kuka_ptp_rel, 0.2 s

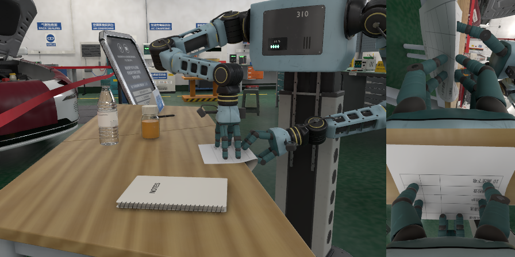R joints 67 40 -98 121 -117 81 42, 332 -97 13, 0 0 -100, -73 -68 0, 112, tips 18 -66 131, 19 66 131, -19 66 131, -19 -66 131. L joints -27 26 -47 114 -63 -5 -120, 291 -54 5, 65 -72 -26, 17 -19 97, 13, tips 19 16 130, 19 -13 130, -19 -13 129, -19 14 129. Torso joints 651. Camera 1150 407 276, -77 -60 -20, -61 79 -1

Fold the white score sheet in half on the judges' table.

L: PTP_REL {A1 -0.24, A2 -0.43, A3 0.23, A4 -0.33, A5 -0.32, A6 0.34, A7 -0.05}
L: GRIP(11.5)
L: SET_thumb({thumb_x 0.0, thumb_y -0.8, thumb_z -0.9})
L: SET_index({index_x 0.0, index_y -0.5, index_z -0.3})
L: SET_middle({middle_x 0.0, middle_y 0.3, middle_z -0.3})
L: SET_ring({ring_x 0.0, ring_y -0.1, ring_z -0.3})
